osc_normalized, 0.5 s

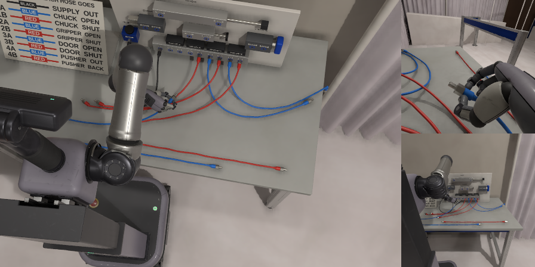R 366 -255 899, 35 -61 -71, -79 -60 14, 3, tips 14 27 91, 16 48 92, 6 38 52, -9 36 47. Base. Camera -178 -425 2281, 30 4 -95, 9 -100 -2

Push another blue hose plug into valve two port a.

[0.358, -0.067, -0.066, -0.014, 0.235, 0.440, 1.00, 0.001, 0.001, -0.007, 0.000, 0.000, 0.000, 0.000, 0.000, 0.000, 0.000, 0.000, 0.000, 0.000, 0.000, 0.000]
